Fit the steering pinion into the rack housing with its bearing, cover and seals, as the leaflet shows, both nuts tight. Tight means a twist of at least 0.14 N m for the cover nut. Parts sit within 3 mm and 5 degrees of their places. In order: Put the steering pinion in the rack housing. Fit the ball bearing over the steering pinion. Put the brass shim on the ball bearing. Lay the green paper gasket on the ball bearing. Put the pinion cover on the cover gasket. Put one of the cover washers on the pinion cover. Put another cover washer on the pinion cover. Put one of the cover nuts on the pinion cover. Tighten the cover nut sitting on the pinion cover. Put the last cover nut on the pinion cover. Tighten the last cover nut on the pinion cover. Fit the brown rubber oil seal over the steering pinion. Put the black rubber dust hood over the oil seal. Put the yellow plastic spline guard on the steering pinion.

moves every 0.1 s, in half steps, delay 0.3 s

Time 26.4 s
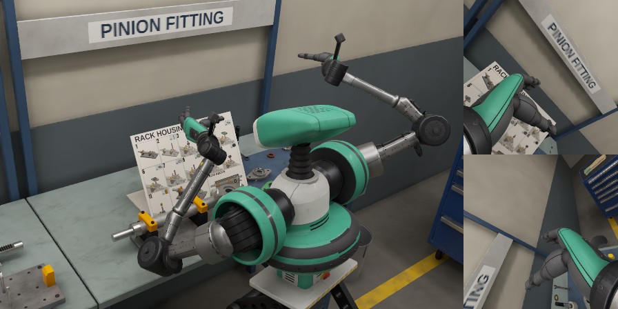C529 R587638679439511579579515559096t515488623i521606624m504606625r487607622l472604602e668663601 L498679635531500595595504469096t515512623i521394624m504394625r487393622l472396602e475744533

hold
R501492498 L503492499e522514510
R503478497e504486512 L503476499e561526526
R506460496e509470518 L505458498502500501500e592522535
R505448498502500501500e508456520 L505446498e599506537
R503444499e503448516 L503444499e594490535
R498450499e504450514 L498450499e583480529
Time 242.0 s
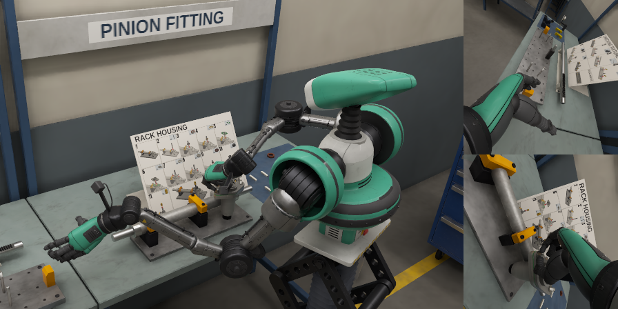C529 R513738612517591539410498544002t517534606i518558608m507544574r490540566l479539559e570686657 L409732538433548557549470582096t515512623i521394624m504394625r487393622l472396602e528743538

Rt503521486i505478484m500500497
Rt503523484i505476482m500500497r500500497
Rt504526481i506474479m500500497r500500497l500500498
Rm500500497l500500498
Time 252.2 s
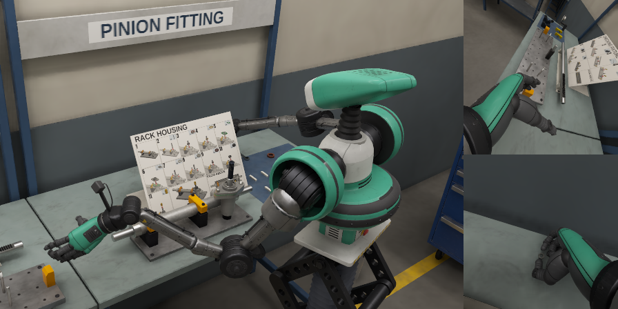C529 R492773725464590476443500583012t517528607i518565607m507544574r490540566l478539560e594701681 L409732538433548557549470582096t515512623i521394624m504394625r487393622l472396602e528743538

Rt500501500i501495500
Rt500502500
Rt500503500i500495500
Rt500500499i500499499
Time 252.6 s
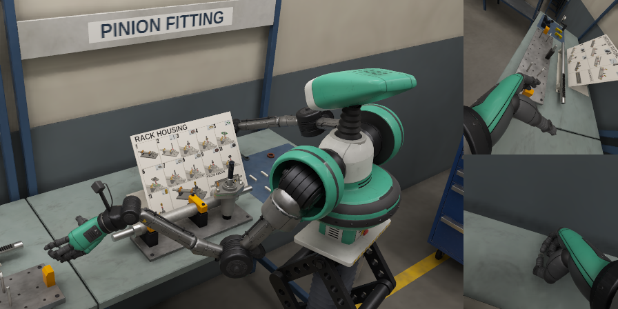C529 R492773725464590476443500582004t517533606i518559608m507544574r490540566l478539560e594701681 L409732538433548557549470582096t515512623i521394624m504394625r487393622l472396602e528743538

Rt500503498i500497498m500500498r500500498l501500498
Rt501505497i501495496m500500497r500500497
Rl501500497
Rt501506498i502493497m500500497r500500497
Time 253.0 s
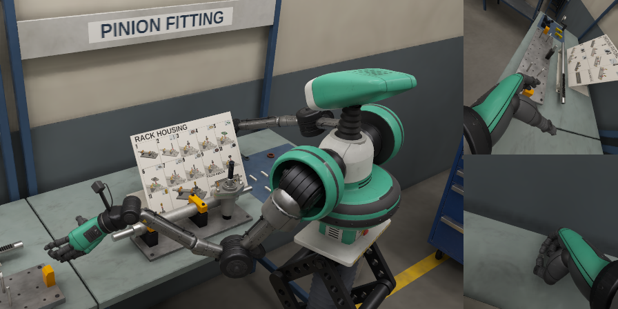C529 R492773725464590476443500582003t517533606i518557608m507544574r490540566l478539560e594701681 L409731538433548557549470582096t515512623i521394624m504394625r487393622l472396602e528743538

Rt500506497i501493497m500500497r500500497l501500498
Rm500500497l500500498
Rm500500497r500500497l500500498
hold
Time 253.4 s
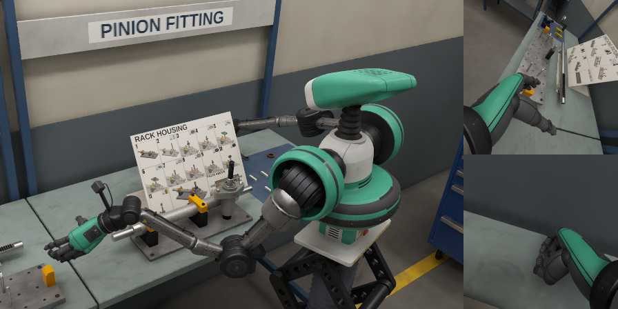C529 R492773725464590476443500582002t518533607i519557608m507544570r490540562l479539557e594701681 L409731538433548557549470582096t515512623i521394624m504394625r487393622l472396602e528743538

R500494500m500500497r500501497l500501498
R500486500
R503476503m500500497l500501498
R512470508r499501498l500501498
R532464521e538466533
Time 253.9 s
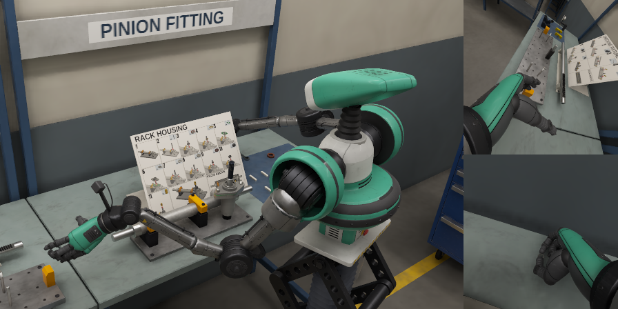C529 R492772725464590476443500582002t518533607i518557608m507544566r490540559l479540554e594700681 L409732538433548557549470582096t515512623i521394624m504394625r487393622l472396602e528743538

R554462536m500501499
R575462552r500502499l500501499
R591470561
R601472563
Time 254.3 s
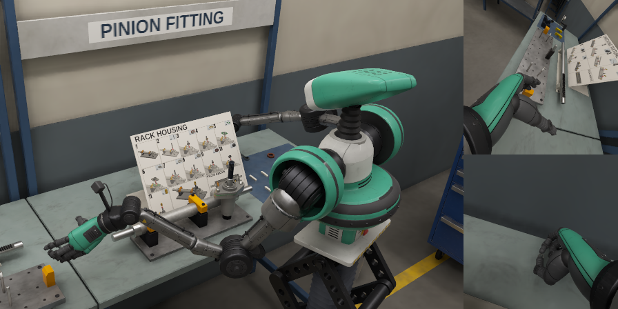C529 R494767727464590476443500583002t517533607i518557608m507544564r490541556l478541552e598696685 L409732538433548557549470582096t515512623i521394624m504394625r487393622l472396602e528743538

R603470558e590480530
R604462532
R604454503500496500500
R598446472500486500500
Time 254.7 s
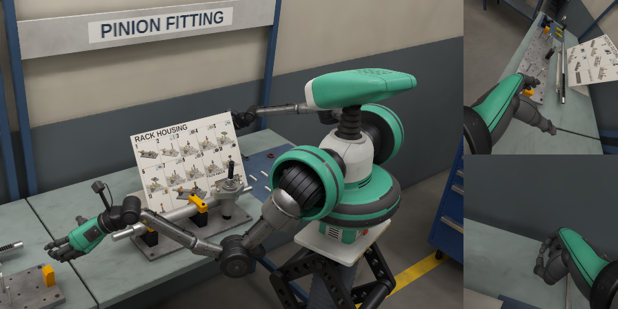C529 R511761738464590476444500583002t517533607i518557608m507545563r490543556l478542551e615692693 L409732538433548557549470582096t515512623i521394624m504394625r487393622l472396602e528743538

R589442448501476498500
R576440429499472497500
R566442418499474497500
R557446409499476497500
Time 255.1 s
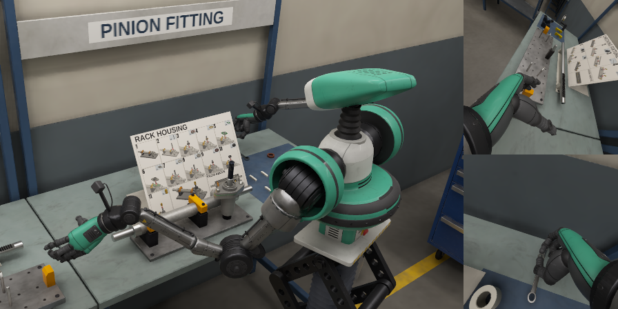C529 R532752740465590475441499581002t517534607i518557608m507545563r490543556l478542551e637686697 L409732538433548557549470582096t515512623i521394624m504394625r487393622l472396602e528743538

R551448402501476498500
R541452396500476500500
R532456391498476499500
R519464386499478497500
